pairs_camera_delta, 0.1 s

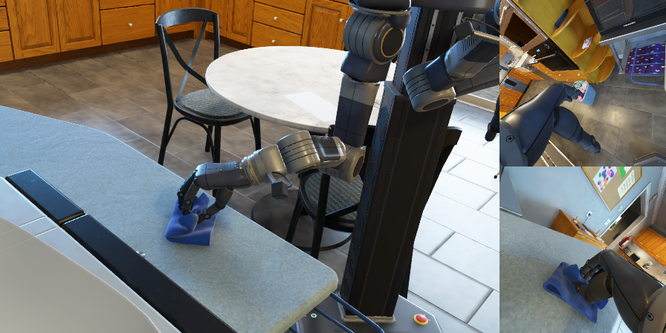R -109 94 992, -49 77 41, -87 -41 -27, 8, tips 15 36 123, 21 59 126, 4 59 126, -13 62 123, -29 62 110. L 420 -26 834, -8 87 48, -3 -49 87, 96, tips 15 12 123, 21 -106 124, 4 -106 125, -13 -107 122, -28 -104 102. Camera 1479, 8 -87 -48

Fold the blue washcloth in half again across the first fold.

R: position x=-1 y=+1 z=+1 rotation rx=+0.0 ry=+0.1 rz=-0.1 grip=+19 thumb thumb_x=+0 thumb_y=-9 thumb_z=+1 index index_x=+0 index_y=+11 index_z=-2 middle middle_x=+1 middle_y=+10 middle_z=-1 ring ring_x=+1 ring_y=+4 ring_z=-1 little little_x=+1 little_y=+6 little_z=-1 | L: position x=+0 y=+0 z=+0 rotation rx=-0.1 ry=+0.0 rz=+0.0
